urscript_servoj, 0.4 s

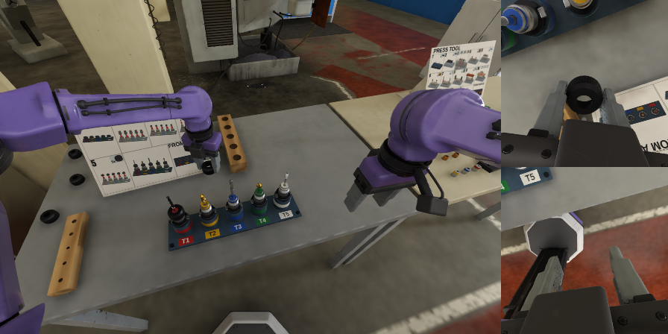R joints 154 68 50 131 -24 -113 82, 356 -248 1103, 1 0 -100, 19 -98 0, 59. L joints 126 26 50 91 -32 -84 -123, 534 127 1018, 1 0 -100, 26 97 0, 42. Torso joints 759. Base. Head 0 49. Camera 129 0 1473, 66 0 -75, 0 -100 0
servoj([2.6843, 1.1927, 0.8697, 2.2847, -0.4234, -1.9774, 1.4229]) # right
rq_move(94) # right
servoj([2.2046, 0.4498, 0.8813, 1.5933, -0.5640, -1.4577, -2.1426]) # left
rq_move(140) # left
set_torso([0.759])
set_base([0.000, 0.000, 0.0000])
set_head([-0.0012, 0.8493])

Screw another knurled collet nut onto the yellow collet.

servoj([2.4049, 0.5544, 0.8726, 1.8450, -0.4942, -1.5017, -2.0294]) # left
rq_move(167) # left
set_base([0.000, 0.000, -0.0003])
